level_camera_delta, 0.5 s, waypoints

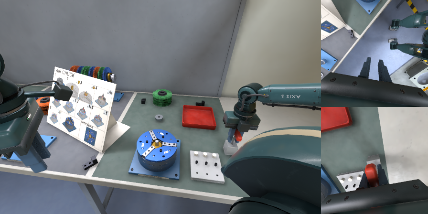R 297 446 418, -1 100 -4, 99 1 -13, 18. L -248 262 188, 0 100 0, 37 0 -93, 22. Base. Head -37 34. Camera 521, 0 57 82, 100 0 0

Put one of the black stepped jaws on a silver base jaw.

R500501500500500500516 L500500500 B500500500
